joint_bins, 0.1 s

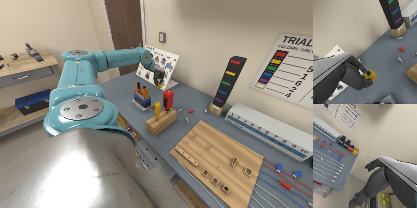R joints 117 93 -73 115 -88 92 -158, 369 -448 405, 0 0 -100, 100 0 0, 96, tips 15 -12 123, 21 106 124, 4 106 125. L joints 83 94 -86 80 90 -46 4, 426 648 190, 0 0 -100, -96 -27 0, 8, tips 15 -30 125, 15 -62 126, 7 -45 63. Torso joints 377. Base. Head 61 40. Camera 87 74 583, 37 67 -65, 87 -49 0

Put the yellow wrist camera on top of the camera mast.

128 128 128 128 128 128 128 255 128 128 128 128 128 128 128 128 128 127 130 127 116 145 128 104 0 128 128 128 128 128 128 128 128 128 128 128 128 128 128 128
